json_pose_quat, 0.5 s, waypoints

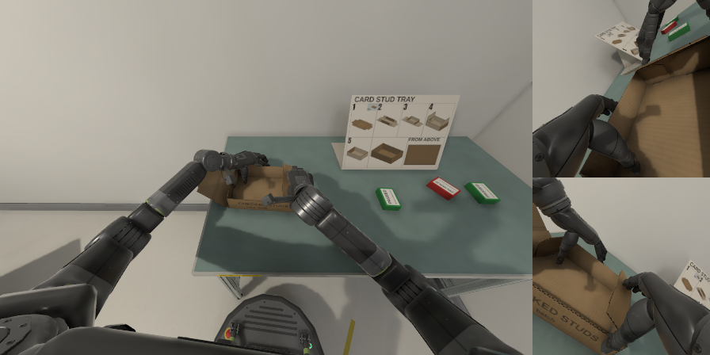R 484 -33 76, 33 5 -94, 94 10 33, 96, tips 15 -14 122, 21 107 124, 4 106 126, -12 107 122, -28 101 104. L 586 108 34, 22 -26 -94, -61 72 -34, 96, tips 15 11 121, 21 -107 123, 4 -106 125, -13 -107 121, -28 -104 102. Base. Head 6 46. Camera 92 8 571, 66 8 -75, 11 -99 -1
{"right": {"position": [0.484, -0.033, 0.076], "rotation": [0.105, 0.659, 0.733, 0.131], "gripper": 0.096, "thumb": [0.015, -0.014, 0.122], "index": [0.021, 0.107, 0.124], "middle": [0.004, 0.106, 0.126], "ring": [-0.012, 0.107, 0.122], "little": [-0.028, 0.101, 0.104]}, "left": {"position": [0.586, 0.108, 0.034], "rotation": [0.060, -0.339, 0.924, -0.164], "gripper": 0.096, "thumb": [0.015, 0.011, 0.121], "index": [0.021, -0.107, 0.123], "middle": [0.004, -0.106, 0.125], "ring": [-0.013, -0.107, 0.121], "little": [-0.028, -0.104, 0.102]}, "base": [0.000, 0.000, 0.000], "head": [0.110, 0.798]}

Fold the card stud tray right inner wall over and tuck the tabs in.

{"right": {"position": [0.479, -0.034, 0.068], "rotation": [0.043, 0.604, 0.793, 0.061], "gripper": 0.087, "thumb": [0.018, -0.007, 0.125], "index": [0.022, 0.107, 0.124], "little": [-0.028, 0.104, 0.103]}, "left": {"position": [0.584, 0.108, 0.021], "rotation": [0.062, -0.333, 0.925, -0.174], "thumb": [0.014, 0.008, 0.123], "index": [0.022, -0.111, 0.121]}}
